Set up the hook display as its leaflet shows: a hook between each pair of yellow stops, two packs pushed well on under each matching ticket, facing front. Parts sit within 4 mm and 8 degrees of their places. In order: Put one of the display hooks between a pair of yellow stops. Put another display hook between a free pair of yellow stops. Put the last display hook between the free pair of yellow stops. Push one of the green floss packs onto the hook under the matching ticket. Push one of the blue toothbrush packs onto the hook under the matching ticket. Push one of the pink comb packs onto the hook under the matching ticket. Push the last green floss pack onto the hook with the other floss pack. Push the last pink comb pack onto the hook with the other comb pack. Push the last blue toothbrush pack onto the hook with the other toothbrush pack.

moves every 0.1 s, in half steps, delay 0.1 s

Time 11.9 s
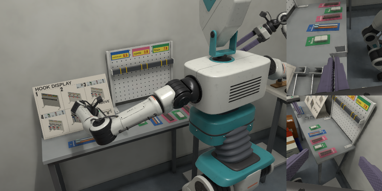C527 R625605581425563520523496597128e707625539 L462683530563565542554501416004e457630437

L536526550477472488500
L538526553479472487500
L539522555480472489500
L540518557482470488500
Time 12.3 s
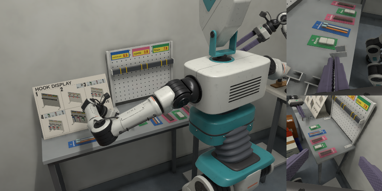C527 R625605581425563520523496597128e707625539 L470688540561566543569482430004e457635442

L540512559484470487500
L542508563486470487500
L545502564485468485500
L545494565487468484500
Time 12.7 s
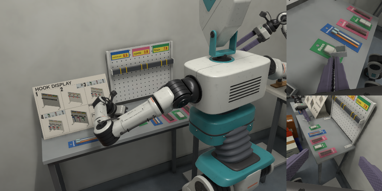C527 R625605581425563520523496597128e707625539 L479691553557567547580467450004e458640449

L545488565488468483500
L547482565492470482500
L549476564494470481500
L550470566493470479500
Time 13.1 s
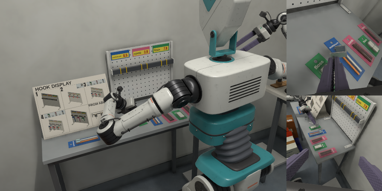C527 R625605581425563520523496597128e707625539 L491688570553564556584451476004e460645458

L549464564495470478500
L550458561499470477500
L551454559500472474500
L550448557499474472500
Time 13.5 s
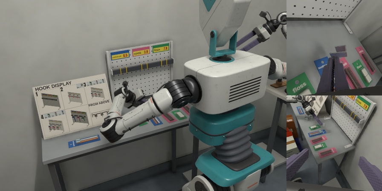C527 R625605581425563520523496597128e707625539 L500681582550558564579439494004e461648464

L551444552501476471500
L549440549503476471500
L548436545502478469500
L548430540502480469500
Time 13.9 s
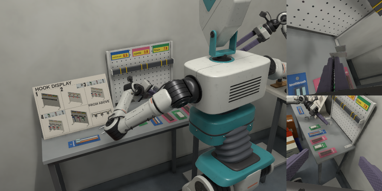C527 R625605581425563520523496597128e707625539 L512669594549547573564423508004e464651472

L547426539504482468500
L546426532506482467500
L545424529505484465500
L546422526505486465500
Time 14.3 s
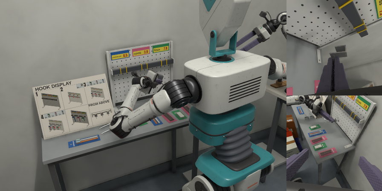C527 R625605581425563520523496597128e707625539 L522653602547534581542410513004e469654480

L544422527507488465500
L542420528507488465500
L532434543505490472500
L516458567503494481500
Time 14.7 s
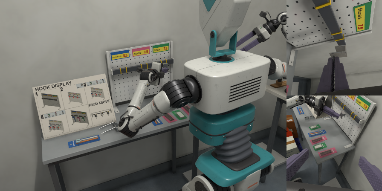C527 R625605581425563520523496597128e707625539 L532636609546518587515402513004e477660488

L503480573502496490500
L497494558
L496500537
hold
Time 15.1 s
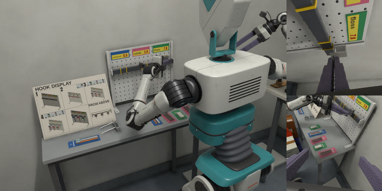C527 R625605581425563520523496597128e707625539 L533630623545513589506401511004e484658500

L499502503
hold
hold
L499500503
L496502506
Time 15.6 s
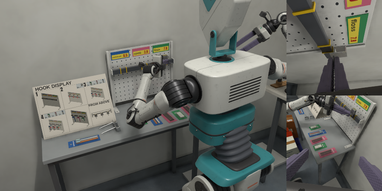C527 R625605581425563520523496597128e707625539 L533630624544513589506401511004e485658501

L495502509
L495504509
L495504509
L495504509501500497500
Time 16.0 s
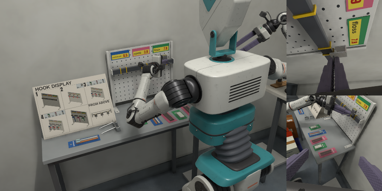C527 R625605581425563520523497597128e707625539 L532631626544513589506401511004e485657502

L495504509
L495506509
L495506509
L498508505
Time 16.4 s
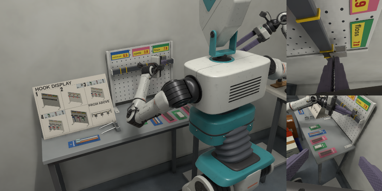C527 R625605581425563520523497597128e707625539 L531632628545512589505401511004e485657503

L498510501
L500510500
L500512500
L500512500
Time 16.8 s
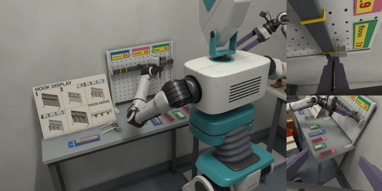C527 R625605581425563520523496597128e707625539 L531634629544512589505401511004e485657502

L500512500
L500510500e496498495
L500510500
L500510500
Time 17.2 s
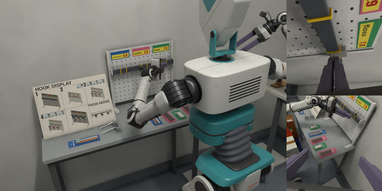C527 R625605581425563520523496597128e707625539 L531637629544512589505401511004e485658502

L500512500
L500512500
L500512500
L500508500
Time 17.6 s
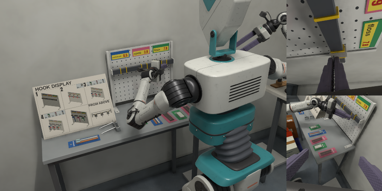C527 R625605581425563520523497597128e707625539 L531639629545512589505401511004e485658501

hold
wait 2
L499504498498500501514
L499504498498500501512
hold
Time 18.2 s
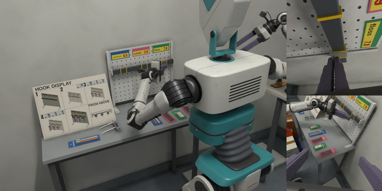C527 R625605581425563520523496597128e707625539 L531640629544512589505401511004e485659500

hold
L499498498
L492496482
L480496463501500502500
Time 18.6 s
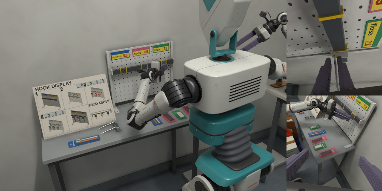C527 R625605581425563520523497597128e707625539 L531641628544513589505401511016e485659500

L464502446505506507500
L454510437509512516500
L447520438512518523500
L448526444514520527500
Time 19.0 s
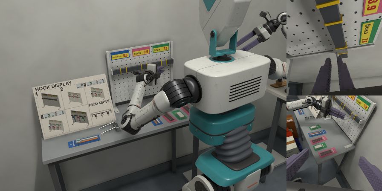C527 R625605581425563520523497597128e707625539 L524641618547513587512401508016e477659490

L447530449514522529500
L448530450514522529500
L447530449514522529500
L447530449516522528500
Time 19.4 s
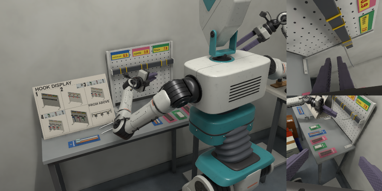C527 R625605581425563520523497597128e707625539 L512648606557515581532406494016e471657479

L447532449516522528500
L447532449514522529500
L446530449514522529500
L447532449514522529500
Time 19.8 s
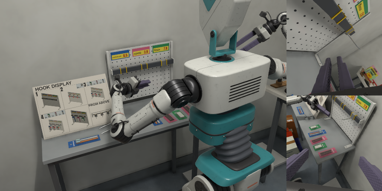C527 R625605581425563520523497597128e707625539 L500654594566519572549416477016e469657473

L447534449514522529500
L446532449514522529500
L446532449515522530500
L446532449515522530500
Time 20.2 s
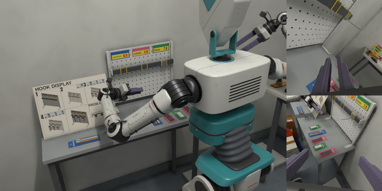C527 R625605581425563520523497597128e707625539 L488661582573526563560432459016e466654470

L445534447513520529500
L445534447513520529500
L446534449514522529500
L446534449514522529500
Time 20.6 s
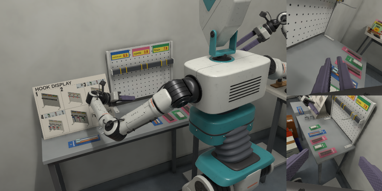C527 R625605581425563520523496597128e707625539 L476668571575536555566452442016e463650468

L444534450514522529500
L441532449514522529500
L443534448513522529500
L444534450513520529500
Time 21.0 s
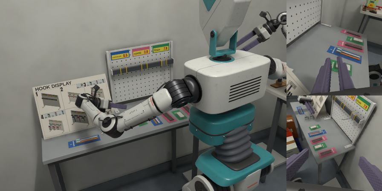C527 R625605581425563520523496597128e707625539 L464676560575546548563473427016e460645469

L444534450514520529500
L445532452514520529500
L454526459510518524500
L464522467508514518500
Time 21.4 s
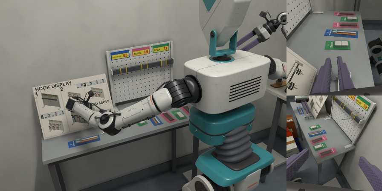C527 R625605581425563520523496597128e707625539 L451683548571557542554495416016e458641468

L469518474507512517500
L470518476506510515500
L480512485504506509500
hold
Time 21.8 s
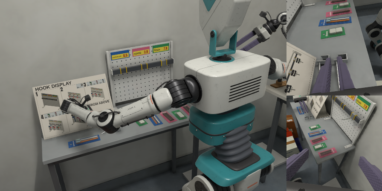C527 R625605581425563520523496597128e707625539 L444687542567563539546506411016e457639468

hold
hold
L504516505
L509532507500502500500
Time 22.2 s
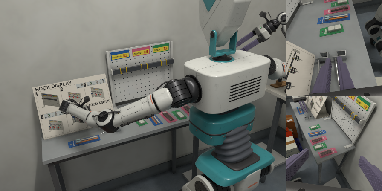C527 R625605581425563520523496597128e707625539 L443688541566564539545507411016e457639468

L515542509
L515542509
L511536506
L509526505
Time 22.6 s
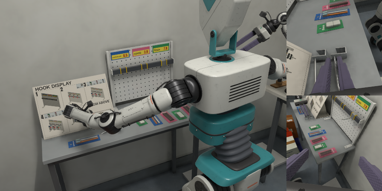C527 R625605581425563520523496597128e707625539 L446697543567564538544507411016e459642470

L503514503
hold
hold
hold
L500500500501500502484
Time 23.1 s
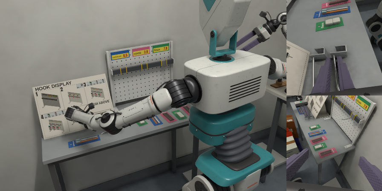C527 R625605581425563520523496597128e707625539 L447699544567564538544507411016e459643471

hold
hold
hold
hold
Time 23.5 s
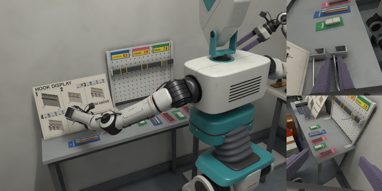C527 R625605581425563520523496597128e707625539 L447699544566564539544508411006e459643471

hold
L501488497498498496500
L503468492497496493500
L509444492493490488500
